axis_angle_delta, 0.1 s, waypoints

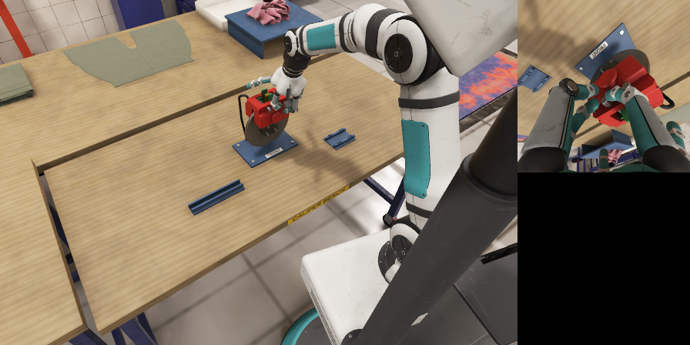R 672 66 222, 29 7 -95, 93 20 30, 157, tips 0 -26 146, 14 -4 147, 69 94 130, -69 95 130, -14 -5 147. Base. Camera -167 412 892, 64 -20 -74, -32 -95 -2

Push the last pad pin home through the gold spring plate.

position: -0.9 -0.3 0.2; rotation: 0.24 0.50 0.83 0.3; gripper: 15.7; thumb: 0.0 0.0 0.0; index: 0.0 0.0 0.0; middle: 0.0 0.0 0.0; ring: 0.0 0.0 0.0; little: 0.1 0.0 0.0
base: 0.0 0.0 0.0
